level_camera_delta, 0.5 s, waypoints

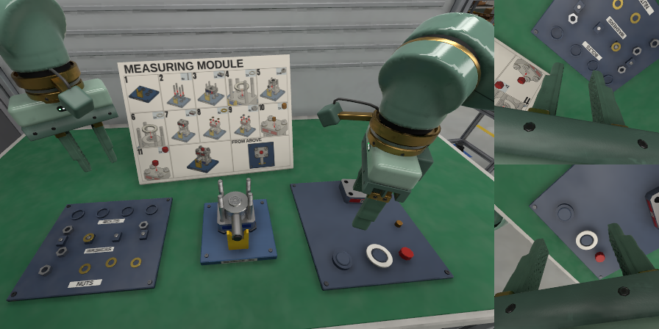R 183 287 231, 0 100 1, 34 -1 94, 68. L -256 252 296, 0 100 0, -82 1 -58, 30. Base. Camera 434, 0 67 75, 100 0 0

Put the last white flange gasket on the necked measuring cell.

R563523482499461500495 L500500500 B500500500
